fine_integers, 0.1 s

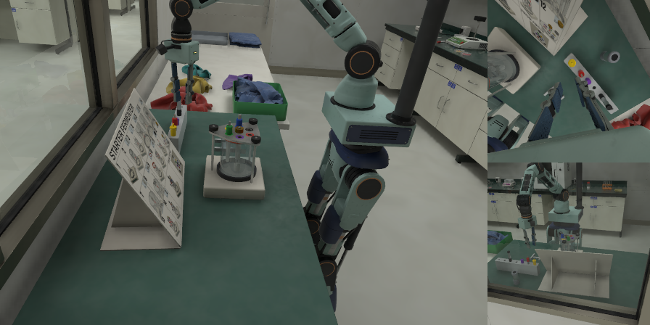R 605 -28 213, -1 0 -100, 90 -45 -1, 33. Base. Camera 478 1139 642, -7 -86 -50, -100 4 8
60534,-2839,21262,-26631,-16499,130,3280,0,0,0

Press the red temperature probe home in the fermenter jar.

63052,-4794,19232,-26537,-16819,-7,3280,1,3,0
